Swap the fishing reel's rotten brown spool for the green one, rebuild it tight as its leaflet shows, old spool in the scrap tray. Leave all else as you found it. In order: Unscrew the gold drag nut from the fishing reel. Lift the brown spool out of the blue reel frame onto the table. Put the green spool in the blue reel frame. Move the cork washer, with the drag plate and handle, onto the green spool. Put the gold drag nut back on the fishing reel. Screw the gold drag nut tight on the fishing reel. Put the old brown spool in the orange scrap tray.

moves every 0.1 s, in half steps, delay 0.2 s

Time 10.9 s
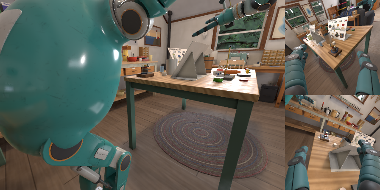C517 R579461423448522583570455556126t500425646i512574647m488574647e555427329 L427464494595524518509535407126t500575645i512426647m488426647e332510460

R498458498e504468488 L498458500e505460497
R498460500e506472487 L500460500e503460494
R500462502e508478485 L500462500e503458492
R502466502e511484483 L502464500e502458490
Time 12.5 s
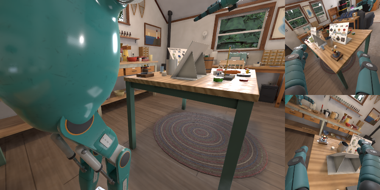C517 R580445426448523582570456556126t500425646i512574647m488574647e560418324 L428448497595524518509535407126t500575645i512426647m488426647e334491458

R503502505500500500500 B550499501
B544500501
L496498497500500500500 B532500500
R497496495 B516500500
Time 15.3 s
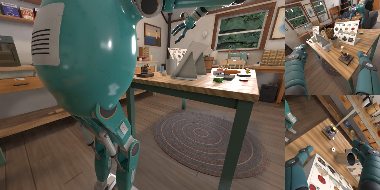C517 R556465479439566544499444583099t500441646i512557646m488557646e587442378 L442449521595525518509534406126t500575645i512426647m488426647e349491482

R438530547494474473500t500506500i500495500m500495500
R438528547496474473500t500506500i500495500m500495500
R436528546496476473500t500506500i500491500m500491500
R436528546494476473500t500506500i500495500m500495500
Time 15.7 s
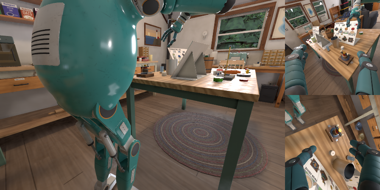C517 R543472490447579530472451582085t500449646i512552646m488552646e585443398 L442449521595525518509534406126t500575645i512426647m488426647e349491482

R436530546494476473500t500506500i500492500m500492500
R436530546496476473500t500506500
R436530546496476473500t500506500i500491500m500491500
R436528546494476473500t500506500i500495500m500495500
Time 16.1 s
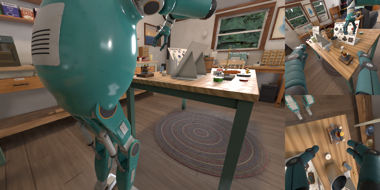C517 R529479500460590517448462576071t500456646i512545646m488545646e577442418 L442449521595525518509534406126t500575645i512426647m488426647e349491482

R436530546494476473500i500495500m500495500
R436530546496476473500t500505500i500495500m500495500
R438532545496474473500t500505500i500495500m500495500
R447536538496476473500t500505500i500495500m500495500
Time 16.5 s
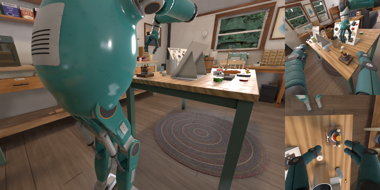C517 R515486510477597507428478566058t500462646i512538646m488538646e563440438 L442449521595525518509534406126t500575645i512426647m488426647e349491482

R461542528496478475500t500504500i500495500m500495500
R479542515497482479500t500503499i500498500m500498500
R493536505498488486500t500511498i500492499m500492499
R500520500t500503500i500498500m500498500
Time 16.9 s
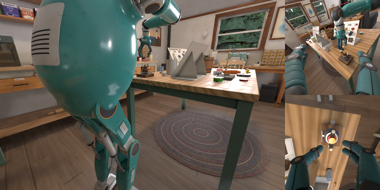C517 R505495517496600500415496552048t500468646i512533647m488533647e545440451 L442449521595525518509534406126t500575645i512426647m488426647e349491482

Rt500509498i500493499m500493499
Rt500495501i500501501m500501501
hold
R500502500
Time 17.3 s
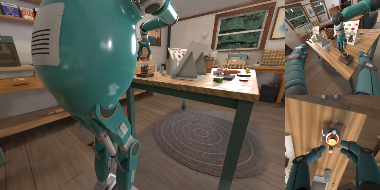C517 R505498517500600499413500549036t500475644i512528646m488528646e542441453 L442449521595525518509534406126t500575645i512426647m488426647e349491482

R504520503500506500500
R507540505500512500500i500501500m500501500
R505548505500512500500
R506548503500508500500
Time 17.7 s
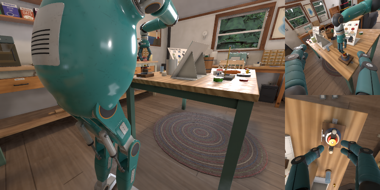C517 R505501518500600500414500552043t500469645i512529647m488529647e542442453 L442449521595525518509534406126t500575645i512426647m488426647e349491482

R504540501
R500532500
R498518500502500500500
hold
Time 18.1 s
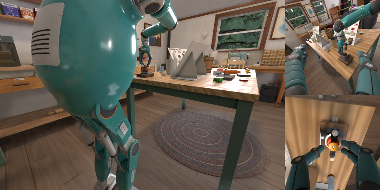C517 R506511518500600499417500556044t500469645i512530647m488530647e542447453 L442449521595525518509534406126t500575645i512426647m488426647e349491482

hold
Rt500504500i500495500m500495500
Rt500512500i500487500m500487500
Rt500512500
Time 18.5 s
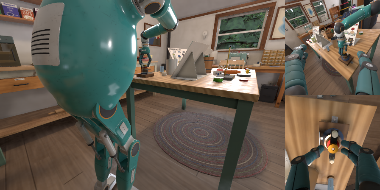C517 R506513518500600500417500556044t500469645i512530647m488530647e542448453 L442449521595525518509534406126t500575645i512426647m488426647e349491482

Rt500506500i500495500m500495500
Rt500505499i500495499m500495499
Rt500509497i500492497m500492497
Rt500514495i500488496m500488496
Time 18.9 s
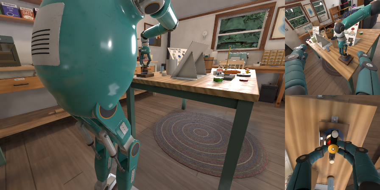C517 R506513518500600500417500556022t500480645i512519647m488519647e542449453 L442449521595525518509534406126t500575645i512426647m488426647e349491482

hold
hold
hold
R500498500500486500500t500517493i500486495m500487495
R500498500500468500500t500518492i500485495m500486495
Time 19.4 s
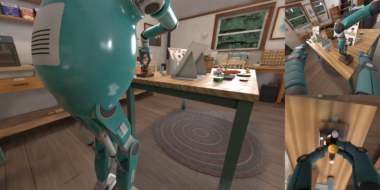C517 R506513518500600500417500556017t500482645i512517646m488517646e542449453 L442449521595525518509534406126t500575645i512426647m488426647e349491482

R500500500500448500500i500486495m500486495
R500500502498432500500t500513495i500490497m500490497
R500500500498414498500t500511495i500492497m500491497
R498502500500400498500t500510496i500492497m500492497
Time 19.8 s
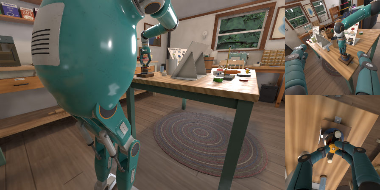C517 R506513518500600500406500535009t500486644i512513645m488513645e542448453 L442449521595525518509534406126t500575645i512426647m488426647e349491482

R500502500500396500500t500509497i500494498m500493498
R498502500498394500500t500508497m500494498
R497508495498394498500t500510497i500492497
R499506496498394500500i500494498
